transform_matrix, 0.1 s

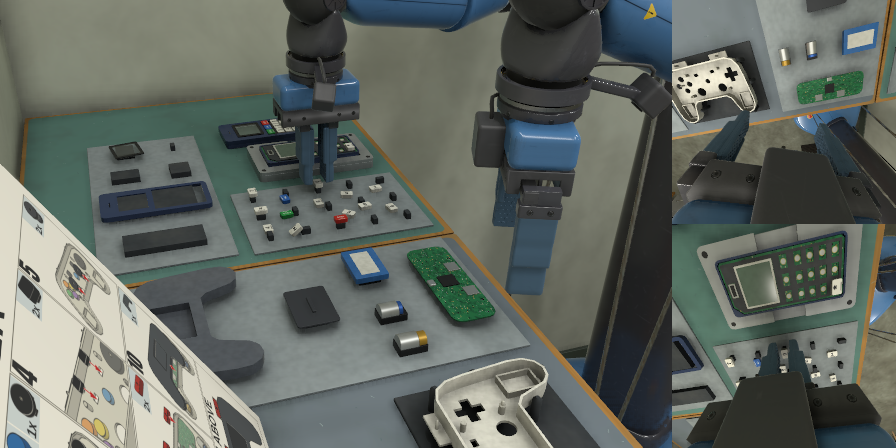R 436 -228 25, 0 0 -100, -92 38 0, 16. L 494 116 110, 0 0 -100, -71 -71 0, 94. Camera 959 420 448, -56 -65 -51, -76 65 1
right matrix: -0.383 -0.924 0.001 0.436 -0.924 0.383 0.004 -0.228 -0.004 0.001 -1.000 0.025; gripper: 0.016
left matrix: 0.708 -0.707 -0.004 0.494 -0.707 -0.708 0.001 0.116 -0.003 0.002 -1.000 0.110; gripper: 0.094

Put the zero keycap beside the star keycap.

right matrix: -0.382 -0.924 0.002 0.437 -0.924 0.382 0.004 -0.229 -0.004 0.000 -1.000 0.024; gripper: 0.012
